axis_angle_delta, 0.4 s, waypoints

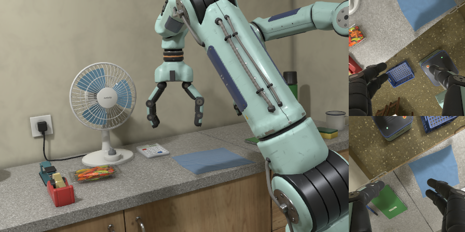R 695 -165 193, 5 2 -100, 55 83 4, 106, tips 0 -68 177, 15 60 178, -15 60 178. L 601 218 227, 4 2 -100, -55 -83 -4, 105, tips 0 68 177, 15 -60 178, -15 -60 178. Camera -394 722 457, 88 -44 -19, -46 -88 -7

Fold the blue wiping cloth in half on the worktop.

right position: 3.0 2.2 -2.6; rotation: 0.06 -0.09 -0.99 17.4; gripper: 7.6; thumb: 0.0 1.4 0.0; index: 0.0 -1.8 0.0; middle: 0.0 -1.8 0.0
left position: 6.4 -4.9 -3.0; rotation: 0.04 -0.11 -0.99 16.9; gripper: 7.5; thumb: 0.0 -1.4 0.0; index: 0.0 1.9 0.0; middle: 0.0 1.9 0.0
